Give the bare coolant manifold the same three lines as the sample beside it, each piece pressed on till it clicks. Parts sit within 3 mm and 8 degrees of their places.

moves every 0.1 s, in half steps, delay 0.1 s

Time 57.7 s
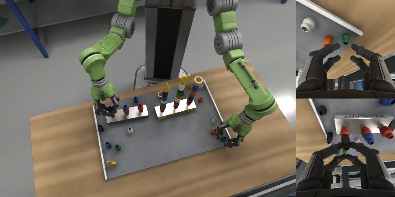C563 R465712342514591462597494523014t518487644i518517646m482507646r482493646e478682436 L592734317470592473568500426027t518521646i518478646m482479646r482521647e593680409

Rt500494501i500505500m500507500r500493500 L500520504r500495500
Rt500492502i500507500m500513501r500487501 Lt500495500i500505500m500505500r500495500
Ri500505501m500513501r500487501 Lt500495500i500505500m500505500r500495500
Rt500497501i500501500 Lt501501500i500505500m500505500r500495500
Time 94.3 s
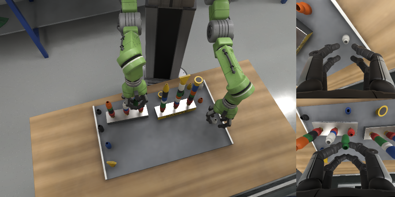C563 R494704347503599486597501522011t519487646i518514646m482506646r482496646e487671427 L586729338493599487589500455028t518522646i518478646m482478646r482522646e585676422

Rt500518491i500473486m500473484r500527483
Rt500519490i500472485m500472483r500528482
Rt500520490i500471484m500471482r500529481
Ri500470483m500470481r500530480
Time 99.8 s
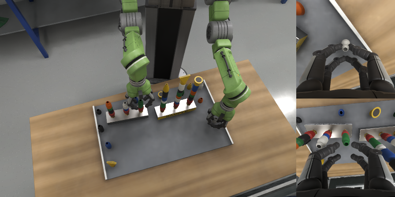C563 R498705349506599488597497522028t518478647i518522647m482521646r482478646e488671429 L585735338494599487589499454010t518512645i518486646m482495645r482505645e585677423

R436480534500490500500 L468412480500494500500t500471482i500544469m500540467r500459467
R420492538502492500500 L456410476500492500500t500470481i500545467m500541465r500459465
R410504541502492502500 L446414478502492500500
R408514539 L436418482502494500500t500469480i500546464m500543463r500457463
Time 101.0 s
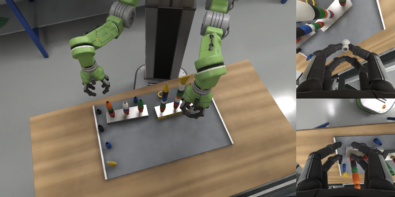C563 R448713368504599488597499524028t518478647i518522647m482522646r482478646e477673443 L543686333496599488593499463009t518511644i518486646m482496645r482504645e568650408

R486514504 L406470527502506500500
R496506504 L406480531500510502500
L406494533500512502500
L408512535500516502500
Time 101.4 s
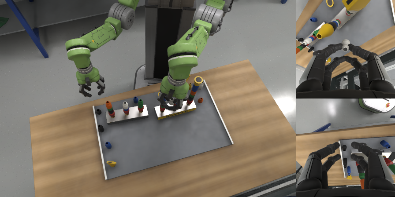C563 R445716369503599487598500522028t518478647i518522647m482522646r482478646e477675443 L522681338496599489590499457009t518511644i518486646m482496645r482504645e559646409

L412528535500518502500
L424544530498518502500
L440556524498518502500
L462556518498516502500
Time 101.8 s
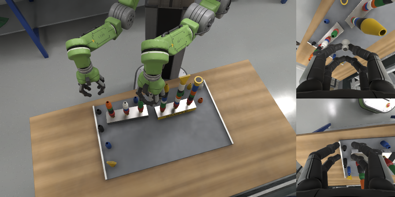C563 R445716369503599487598500522028t518478647i518522647m482522646r482478646e477675443 L506687344495599490585499448009t518511644i518486646m482496645r482504645e553648410

L480550512498512504500
L492536506498508504500
L498524504498504502500
L500510502
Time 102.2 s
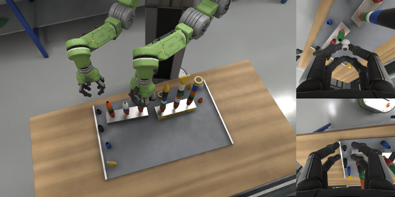C563 R445716369503599487598500522028t518478647i518522647m482522646r482478646e477675443 L499698347492599489580500440009t518511644i518486646m482496645r482504645e552655412

hold
hold
hold
hold
hold
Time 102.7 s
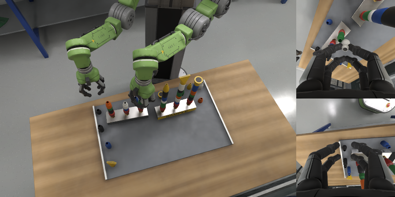C563 R445716369503599487598500522028t518478647i518522647m482522646r482478646e477675443 L499699347492599489580500439009t518511644i518486646m482496645r482504645e552656412

hold
R504498500 L506498502i500550458
hold
R504498502
hold
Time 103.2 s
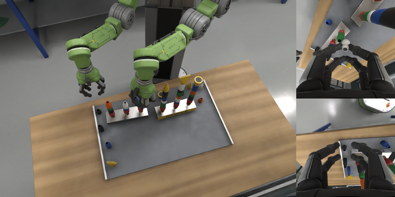C563 R445716369503599487598500522028t518478647i518522647m482522646r482478646e477675443 L499699347492599489580500439009t518511644i518486646m482496645r482504645e552656412

hold
L494504510502500502500
L486508516504500506500
L486510514504500506500
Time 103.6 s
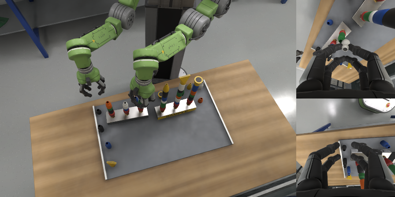C563 R445716369503599487598500522028t518478647i518522647m482522646r482478646e477675443 L498700348490599490580502439009t518511644i518486646m482496645r482504645e552656412

L490510510502500504500
L496510508
L500512504
L502514502
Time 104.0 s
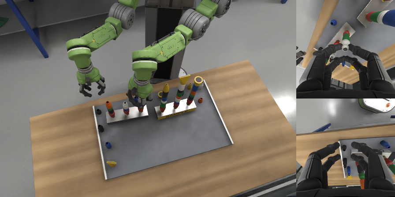C563 R445716369503599487598500522028t518478647i518522647m482522646r482478646e477675443 L496703349489599491579504439009t518511644i518486646m482496645r482504645e552657413

L504516502
L506516504
L506516504
L506522504
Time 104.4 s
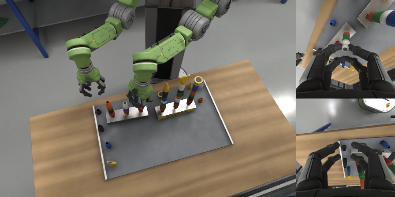C563 R445716369503599487598500522028t518478647i518522647m482522646r482478646e477675443 L496705349488599491579504439009t518511644i518486646m482496645r482504645e552658413

L506524502t500468480i499550457
L504524502502500500500t500467478i500550460
hold
hold
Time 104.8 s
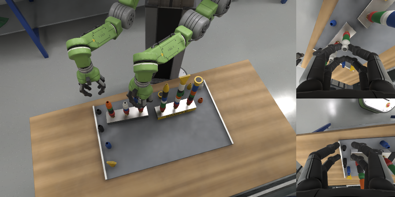C563 R445716369503599487598500522028t518478647i518522647m482522646r482478646e477675443 L496705350488599492579505439009t518510644i518486646m482496645r482504645e552658413

hold
L502510502t500474485i500541473m500538471r500462471
L500500500t500491496i500516494m500515493r500485493
L500498500t500501500i500500501m500500501r500500501
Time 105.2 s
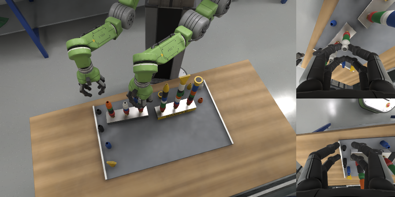C563 R445716369503599487598500522028t518478647i518522647m482522646r482478646e477675443 L496705349488599492579505440009t518511644i518486646m482495645r482505645e552658412

Lt500501500i500499500m500499500r500501500
Lt500501499i500498499m500499499r500501499
Lt500501500m500499499r500501499
Lt500506500i500495500m500494500r500506500
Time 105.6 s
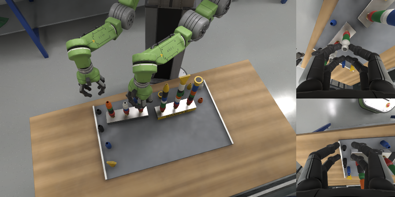C563 R445716369503599487598500522028t518478647i518522647m482522646r482478646e477675443 L496705349488599492580505440014t518514644i518483646m482493646r482507646e552658413

L502498502t500510502i500492501m500487501r500513501
Lt500511502i500494501m500487501r500513501
Lt500505502i500498501
R504490498 L502494502t500500501i500501500
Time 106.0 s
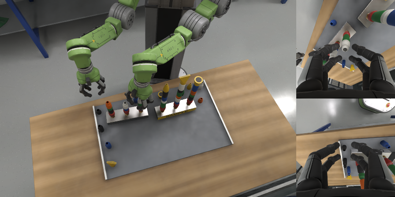C563 R445716369503599487598500522028t518478647i518522647m482522646r482478646e477675443 L496705349488599492579505439032t518525646i518477647m482480646r482520646e552658413

R506480492500502500500 L502488502t500497500m500498500r500502500
R512466478498504500500 L502480502
R522458466494506498500 L504474500
R534456464490508498500 L508462494500502500500
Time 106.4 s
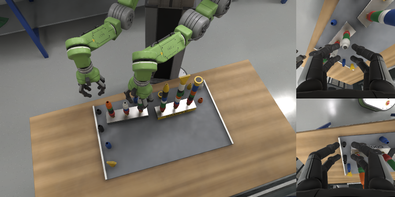C563 R447709364503599485598500519028t518478647i518522647m482522646r482478646e476672440 L496701349488599492579504439028t518522646i518478647m482478646r482522646e552656412

R546460470488510498500 L516450486502506498500
R560472482486512498500 L534446468504510496500
R572488494484512498500 L552452450504514496500
R582508507482510498500 L568464440504520496500
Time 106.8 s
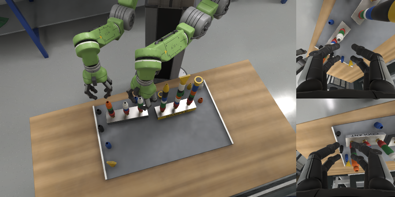C563 R457704359502597476599500512028t518478647i518522647m482522646r482478646e478673440 L501692344490599494576504435028t518522646i518478646m482478646r482522646e551651409

R590522515482508496500 L578478438504524494500
R590536521486506498500 L584490447502524496500
R586546523488506498500 L586500461500524498500
R578552526488504498500 L588516483496524502500
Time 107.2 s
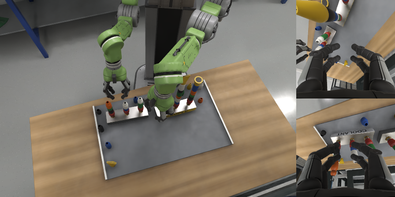C563 R478711362501593464600501505028t518478647i518522647m482522646r482478646e485683455 L519689330492600499562504422028t518522646i518478646m482478646r482522646e558646399

R570554524490500498500 L592528503492522508500
R556550518494498498500 L594540517490522512500
R542542514496498498500 L594548521488522516500
R526532508e498506514 L594554521488524518500e560574548
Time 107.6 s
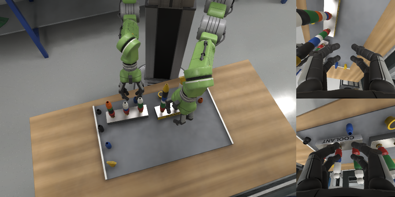C563 R489721365502592460600500505028t518478647i518522647m482522646r482478646e485687463 L537695332484599494549503413028t518522646i518478646m482478646r482522646e567654404

R514522504e498498508 L592556523490526520500
Re500498504 L588552527492528520500
R500502502 L582546535492530520500
L574544548492530520500
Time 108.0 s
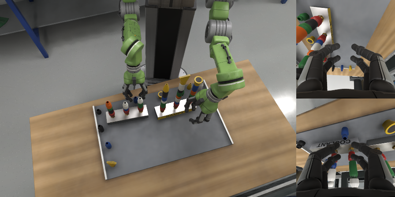C563 R492725366502591459600500505028t518478647i518522647m482522646r482478646e485687466 L558708338466594492528502404028t518522646i518478646m482478646r482522646e582671417

L568544560494528522500
L558548572494522524500
L546550580496518526500
L532550580498514526500
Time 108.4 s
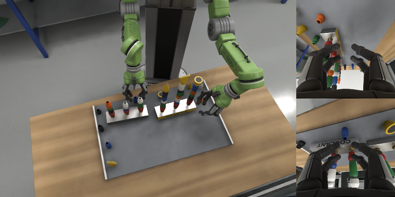C563 R492725366502591459600500505028t518478647i518522647m482522646r482478646e485687466 L570718352448586495511501401028t518522646i518478646m482478646r482522646e588678430

L520544576498510524500
L508536568498506518500
L498528556498504512500
L492518540
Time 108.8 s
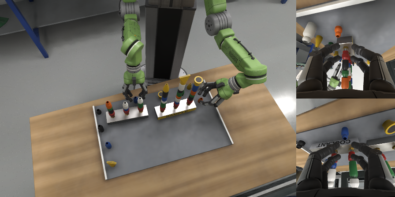C563 R492725366502591459600500505028t518478647i518522647m482522646r482478646e485687466 L573725365437578496506500400028t518522646i518478646m482478646r482522646e587681439

L490510526
L494504512
hold
hold
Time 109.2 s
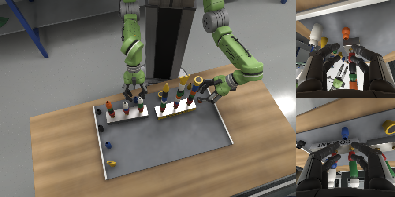C563 R492725366502591459600500505028t518478647i518522647m482522646r482478646e485687466 L571727370436577497505500400028t518522646i518478646m482478646r482522646e586682445

hold
hold
R498500502 L498500502
L496500502
R498500502
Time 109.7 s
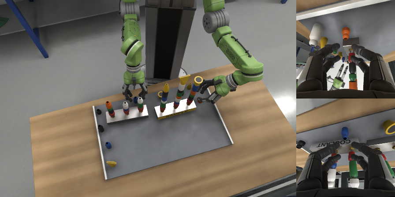C563 R492725366502591459600500505028t518478647i518522647m482522646r482478646e485687466 L571727370436577497505500400028t518522646i518478646m482478646r482522646e586682444

hold
hold
hold
R500502502492500500500
R500506504484500500500
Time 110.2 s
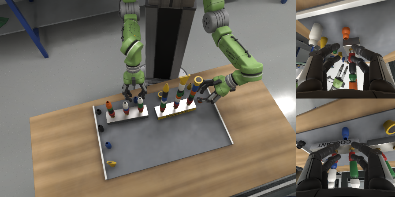C563 R492725366502591459600500505028t518478647i518522647m482522646r482478646e485688467 L571728370436577497505500400028t518522646i518478646m482478646r482522646e586682444

R498514506482500500500
R498520506482500498500
R500528504488502498500
R500532504t500503500i500497500m500498500r500502500
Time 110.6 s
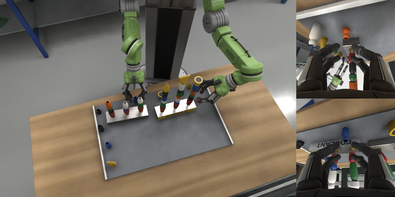C563 R491729366503585448600500505028t518478647i518522647m482522646r482478646e484689475 L571727370436577497505500400028t518522646i518478646m482478646r482522646e586682444

R500526502498500500500t500505500i500495500m500496500r500505500
R500518502i500495500
R500508502t500505500i500495500m500496500r500505500
R500502502t500505500i500495500m500496500r500505500
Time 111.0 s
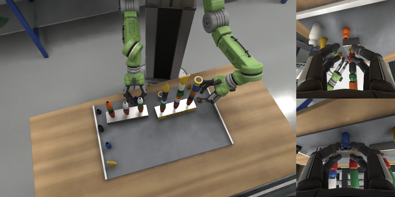C563 R492734366502585447600500505019t518483646i518518647m482518646r482482646e484690476 L571728370436577497505500400028t518522646i518478646m482478646r482522646e586682444

Rt500505500i500495500m500496500r500505500
Rt500499500i500500499m500496501r500505500
Ri500500499m500496500r500505500
Rt500499499m500496500r500505500
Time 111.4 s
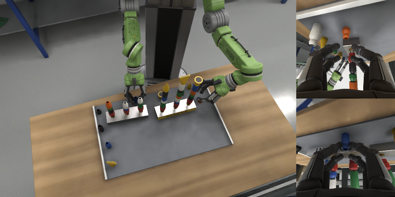C563 R492734366502585447600500505017t518484647i518517647m482514647r482488647e484690476 L571727370436577497505500400028t518522646i518478646m482478646r482522646e586682444

Rm500495500r500505500
Rm500495500r500505500
Rm500495500r500505500
Rm500495500
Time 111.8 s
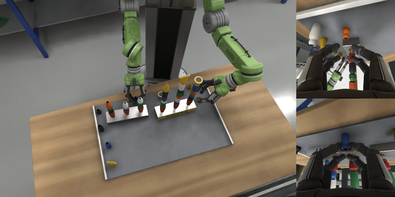C563 R492734366502585447600500505018t518483646i518517646m482509647r482493647e484690476 L571728370436577497505500400028t518522646i518478646m482478646r482522646e586682444

Rt500510496i500485494m500486493r500514492
R500490502t500517493i500475489m500476486r500523486
R500478502t500517492i500475488m500476485r500524485
R504458502t500516493i500478489
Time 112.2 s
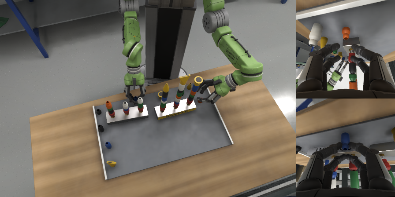C563 R492732366502585447600500505011t518486645i518513645m482506646r482496646e484689476 L571728370436577497505500400028t518522646i518478646m482478646r482522646e586682444

R514440502t500517493i500476489m500476486r500525486
R530424504502500500500t500517492i500475488m500475485r500526484
R544412502504500500500t500518492i500474487m500474484
R546404492506498500500t500518491i500472485m500473483r500528482
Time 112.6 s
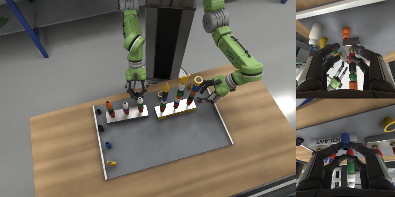C563 R496719367502585448600500505011t518487645i518514646m482506646r482496646e483687471 L571727370436577497505500400028t518522646i518478646m482478646r482522646e586682444

R538402482508496500500t500519490i500471484m500472482r500529481
R518404470506494500500t500520490i500470483m500471481r500530480
R500408460504490500500i500469482m500470480r500531479
R482422454502486500500t500521489i500468481m500469479
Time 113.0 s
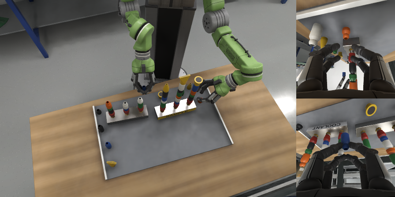C563 R502701363503587451600500507010t518487645i518514646m482506646r482496646e485683460 L571728370436577497505500400028t518522646i518478646m482478646r482522646e586682444

R470440450498484500500t500520490i500469483m500470481r500530480
R466464454494486500500t500516493i500475487m500475485r500525485
R470486464492488498500
R478502478494492498500
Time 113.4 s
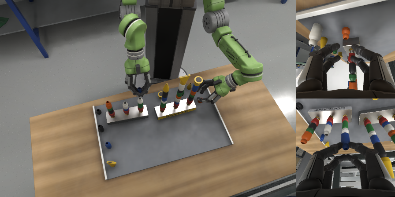C563 R496688351509586450598500519010t518487645i518514646m482506646r482496646e486678445 L571728370436577497505500400028t518522646i518478646m482478646r482522646e586682445

R488508490496496500500
R496506498496498500500
hold
hold
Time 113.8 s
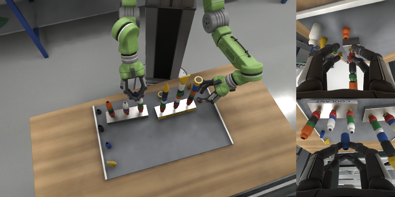C563 R494689349512585448597500522011t518487646i518514646m482506646r482496646e485679445 L571727370436577497505500400028t518522646i518478646m482478646r482522646e586682445

hold
hold
R510504504502500498500
R520508506504500496500
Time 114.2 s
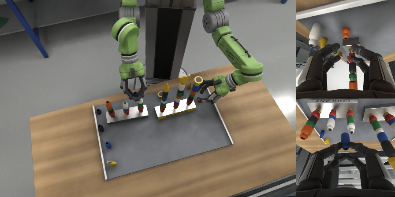C563 R495690349512585449598499522011t518487646i518514646m482506646r482496646e486679445 L571728370436577497505500400028t518522646i518478646m482478646r482522646e586682445

R522508508504500496500
R516510506504500498500
R508510504
R502512502
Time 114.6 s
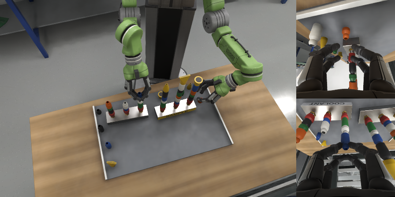C563 R498692350513586451598497522011t518487646i518514646m482506646r482496646e486680445 L571728370436577497505500400028t518522646i518478646m482478646r482522646e586682445

R500514502
R498516502
R498514502
R498514504
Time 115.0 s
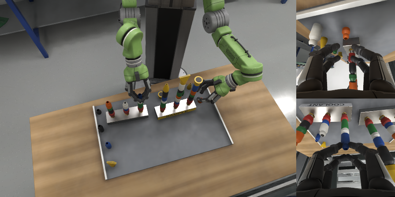C563 R498694350514586451597497522011t518487646i518514646m482506646r482496646e486681446 L571727370436577497505500400028t518522646i518478646m482478646r482522646e586682445

R498520504t501520490i499469483m500470481r500530480
R498522502t501524487i499465479m500465476r500535475
R498522500t501527484i499460473m500461470r500539469
Rt501531481i500456468m500458465r500542464
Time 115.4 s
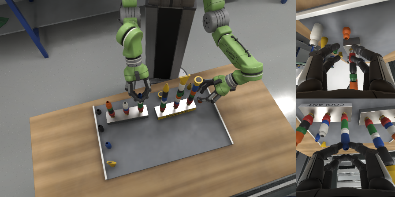C563 R498695350514586450597497522010t518488645i518514646m482505646r482496646e486681447 L571727370436577497505500400028t518522646i518478646m482478646r482522646e586682444

Rt501533478i500453463m500455459r500545458
Rt501534476i500451460m500454456r500546455
R498518500t500527484i500459473m500461470r500539470 L498502500
R500508500t500509496i500484493m500485492r500515492 L498512498500500502500
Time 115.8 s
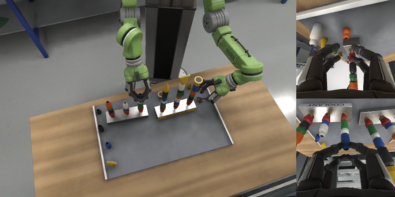C563 R499695350514586450597497522009t518489644i518514646m482505645r482496645e486681446 L571728370436577497505500400028t518522646i518478646m482478646r482522646e586682445

R500498500t500499500i500500501m500500501r500500501 L498522496
R500498500t500498500i500501500m500501500r500499500 L500532498
R500498500t500499500i500502500m500501500r500499500 L500536500t501498500i500503500m500502500r500497500
Rt500498500i500502500m500501499r500499499 L500530504t501496500i500505500m500505500r500495500
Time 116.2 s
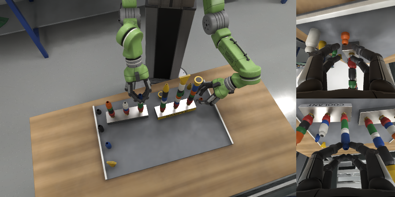C563 R499695349514586451598497522014t518486645i518516646m482508646r482494646e486681446 L571734369435576497505500400027t518521646i518478646m482479646r482521646e586685444

Rt500494501i500506500m500506500r500494500 L500520504t500496500
Rt500490501i500509500m500513500r500486500 Lt500496500i500505500m500505500r500495500
Ri500507500r500486500 L500502502t500496500i500505500m500505500r500495500
Rt500497501i500502501 Lt500496500i500505500m500505500r500495500
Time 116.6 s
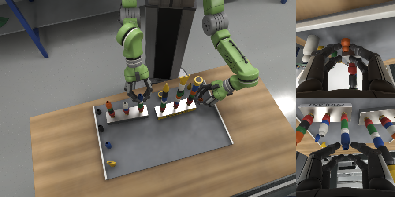C563 R499695350514586451598497522031t518477646i518523646m482518646r482483646e486681446 L571737369435576497505500400017t518517646i518483647m482484646r482515647e586686444

Rt500501501i500499501r500495501 Lt500501500i500500499m500505500r500495500
Li500500499m500505500r500495500
Rm500501500 Lm500505500r500495500
Lm500505500r500495500
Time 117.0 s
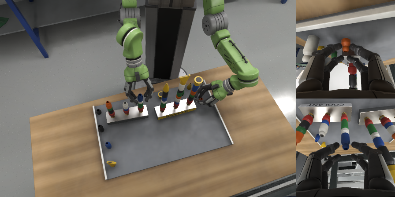C563 R499695350514586451598497522029t518478647i518523647m482521646r482478647e486681446 L571737369436576497505500400018t518517647i518483646m482489647r482510647e586686444

Lm500505500r500495500
Lt500499500i500501500m500501500r500499500
Lt500487495i500518493m500517491r500483491
R500496502 Lt500480491i500528486m500526483r500474483
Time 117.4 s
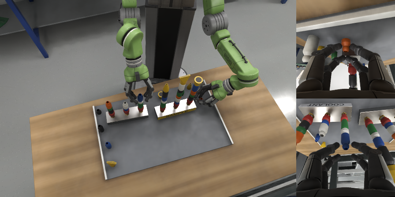C563 R499695350514586451598497522029t518478647i518522647m482522646r482478647e486681446 L571737369436576497505500400015t518516646i518485646m482494646r482506646e586686444

R500484502 L498490502i500526487m500525484r500475484
R498472500 L500480502t500481491i500528486m500527483r500472483
R494470490 L500458500i500527486m500527483r500472483
R490472478 L502436498
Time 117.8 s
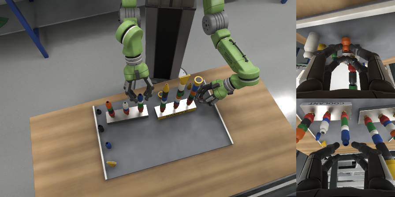C563 R498690349514586451598497522029t518478647i518522647m482522646r482478647e486679443 L571732369436576497505500400010t518513645i518487645m482495645r482505645e586684444

R478466458498502500500e498474456 L504412490t500480490i500530483m500530481r500470480e502482494
R464460442498504500500 L506398486500500502500t500476487i500535479m500534476r500465475
R450454434498504502500 L506392478t500472484i500539474m500538471r500461470
R438452434498504502500 L504392474502498504500t500469481i500543469m500542465r500458465
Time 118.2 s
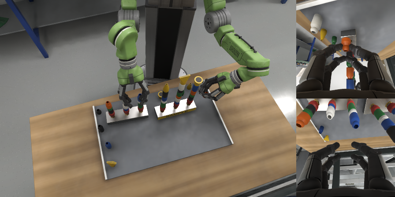C563 R491682337512586450598498520029t518478647i518522647m482522646r482478647e485673431 L572712366435576496506499400009t518513645i518487645m482495645r482504645e587677440

R426456440498504502500 L500392470502496504500t500467478i500547463m500545460r500455459
R422462448 L496394468500494502500t500466477i500548460m500546457r500454457
R428472458498500502500 L486396466500492502500t501469480i500546464m500544462r500456461e508456460
R440484466498498504500 L476398466500490502500t501475485i500541472m500538470r500461470e506470458
